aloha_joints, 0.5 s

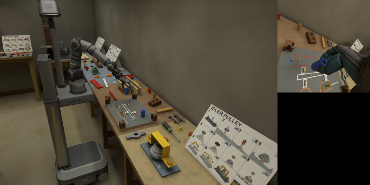R joints 71 8 28 119 -2 16 -2, 397 -294 160, 2 -1 -100, 77 -64 3, 22, tips 12 21 104, 18 56 105, 3 56 105. Torso joints 582. Base. Camera -92 -1558 765, 39 82 -42, 91 -42 2
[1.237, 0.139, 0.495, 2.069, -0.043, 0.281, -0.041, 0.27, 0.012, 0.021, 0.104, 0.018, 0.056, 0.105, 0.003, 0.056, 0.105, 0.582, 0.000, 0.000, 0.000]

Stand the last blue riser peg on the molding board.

[0.686, 0.235, 0.117, 2.122, -0.535, 0.110, 0.587, 0.08, 0.013, 0.026, 0.103, 0.017, 0.053, 0.104, 0.004, 0.054, 0.104, 0.582, 0.000, 0.000, 0.000]
